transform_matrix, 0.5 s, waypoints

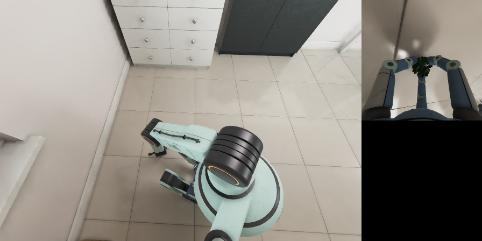R 366 -74 36, 20 -21 -96, 30 -92 26, 26, tips 0 -19 147, 16 10 145, -22 13 147. Base. Head -60 62. Camera 57 154 1235, 23 -41 -88, -87 -50 0
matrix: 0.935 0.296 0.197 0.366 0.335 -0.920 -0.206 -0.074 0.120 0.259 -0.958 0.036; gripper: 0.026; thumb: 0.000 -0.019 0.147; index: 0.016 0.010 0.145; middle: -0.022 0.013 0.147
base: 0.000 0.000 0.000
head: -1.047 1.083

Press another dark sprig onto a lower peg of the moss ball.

matrix: 0.935 0.296 0.197 0.367 0.334 -0.920 -0.207 -0.074 0.120 0.259 -0.958 0.089; gripper: 0.012; thumb: -0.001 -0.009 0.142; index: 0.012 0.008 0.144; middle: -0.010 0.001 0.141
head: -1.045 1.081
